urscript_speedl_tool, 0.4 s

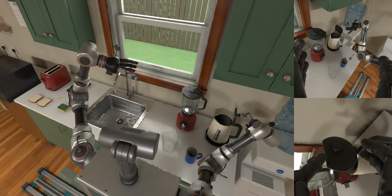R 623 817 707, 4 47 88, 36 82 -45, 62, tips 0 -40 145, 23 40 147, 0 39 147, -23 102 130. L -65 447 708, 91 40 6, 14 -16 -98, 126, tips 0 76 145, 23 -74 147, 0 -74 147, -23 -74 147. Base. Camera 1128, -1 66 75, 100 1 0

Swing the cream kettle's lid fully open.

speedl(in_tool([-0.039, 0.034, -0.124, -0.28, 0.29, -0.51]), a=5) # right
rq_move(94) # right
set_thumb([0.000, -0.005, 0.000]) # right
set_index([0.000, 0.004, 0.000]) # right
set_middle([0.000, 0.005, 0.000]) # right
set_ring([0.000, 0.000, 0.000]) # right
speedl(in_tool([0.000, 0.000, 0.000, 0.00, 0.00, 0.00]), a=5) # left
rq_move(0) # left
set_thumb([0.000, 0.000, 0.000]) # left
set_index([0.000, 0.000, 0.000]) # left
set_middle([0.000, 0.000, 0.000]) # left
set_ring([0.000, 0.000, 0.000]) # left
set_base([0.000, 0.000, 0.000])
